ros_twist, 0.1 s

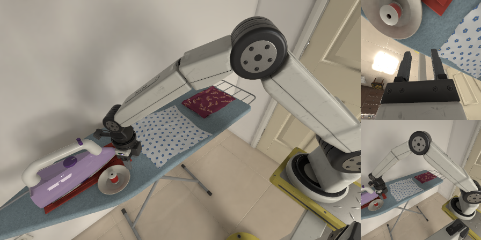R 521 345 969, 0 0 -100, 62 -78 0, 37. Camera 173 426 1452, 56 -47 -68, -65 -76 0

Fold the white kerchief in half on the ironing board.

twist: {linear: {x: -0.017, y: -0.071, z: -0.010}, angular: {x: -0.06, y: -0.01, z: 0.71}}
gripper: {position: 0.037}
